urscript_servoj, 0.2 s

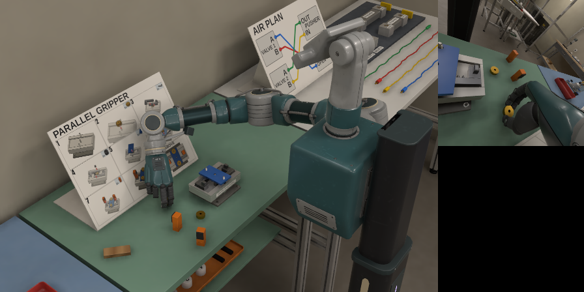R joints 74 6 -81 59 110 -87 -91, 513 113 16, 1 1 -100, -78 63 0, 18, tips 15 29 124, 23 62 125, 6 63 125, -9 40 58, -21 40 52. Torso joints 624. Base. Camera -443 1046 1162, 51 -63 -59, -78 -63 0
servoj([1.2883, 0.1079, -1.4170, 1.0335, 1.9113, -1.5183, -1.5909])
rq_move(207)
set_thumb([0.015, 0.029, 0.124])
set_index([0.023, 0.062, 0.125])
set_middle([0.006, 0.063, 0.125])
set_ring([-0.009, 0.040, 0.058])
set_little([-0.021, 0.040, 0.052])
set_torso([0.624])
set_base([0.000, 0.000, 0.0000])

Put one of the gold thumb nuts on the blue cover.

rq_move(246)
set_thumb([0.016, 0.043, 0.120])
set_index([0.023, 0.056, 0.123])
set_middle([0.006, 0.056, 0.123])
set_ring([-0.010, 0.042, 0.057])
set_little([-0.021, 0.041, 0.051])
set_base([0.000, 0.000, 0.0001])
